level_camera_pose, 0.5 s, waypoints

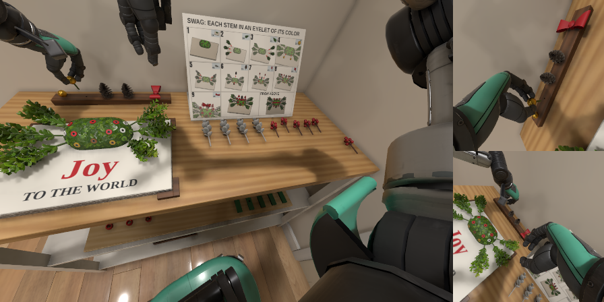R -120 106 295, -6 100 6, -62 -9 78, 21, tips 15 29 124, 24 65 125, 6 65 125, -10 40 66, -21 39 60. L -418 260 442, -35 93 12, -23 4 -97, 12, tips 15 -31 124, 24 -58 125, 6 -58 125, -10 -43 56, -22 -42 51. Base. Head -30 36. Camera 1160, 11 76 64, 99 -14 0
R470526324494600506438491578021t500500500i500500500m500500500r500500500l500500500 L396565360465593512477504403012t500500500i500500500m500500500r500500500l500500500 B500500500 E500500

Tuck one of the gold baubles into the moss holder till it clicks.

R470527324494600506438491578021t500499500r500500499l500500499 L401558345486598516505517402000t501483495i499509497m500507497
